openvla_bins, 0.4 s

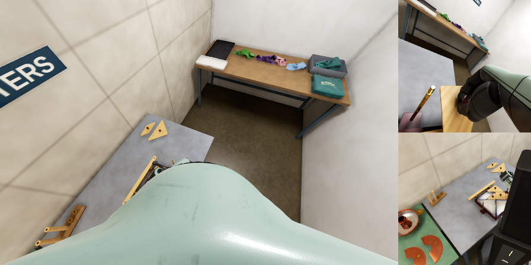R -87 234 864, 10 46 88, 79 -58 21, 7, tips 19 42 148, 31 67 150, 7 69 149, -13 52 67. Base. Camera 1808, 0 -54 -84

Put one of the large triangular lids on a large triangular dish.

101 178 98 122 102 99 0 128 128 128 128 128 128 128 128 128 128 128 128 128 128 128
